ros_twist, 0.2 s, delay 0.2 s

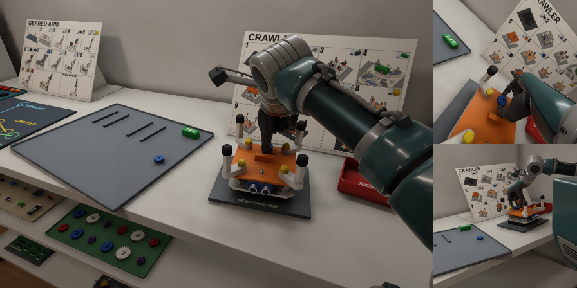R 592 17 81, -1 0 -100, 90 43 0, 15, tips 15 26 124, 15 68 125, 7 45 63, -10 42 56, -22 42 51. Camera 171 -230 377, 62 59 -53, 68 -73 -1

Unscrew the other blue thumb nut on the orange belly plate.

twist: {linear: {x: 0.000, y: -0.003, z: -0.013}, angular: {x: -0.02, y: -0.01, z: -2.18}}
gripper: {position: 0.017}
thumb: {thumb_x: 0.000, thumb_y: 0.000, thumb_z: 0.000}
index: {index_x: 0.000, index_y: 0.000, index_z: 0.000}
middle: {middle_x: 0.000, middle_y: 0.000, middle_z: 0.000}
ring: {ring_x: 0.000, ring_y: 0.002, ring_z: 0.008}
little: {little_x: -0.001, little_y: 0.000, little_z: 0.014}
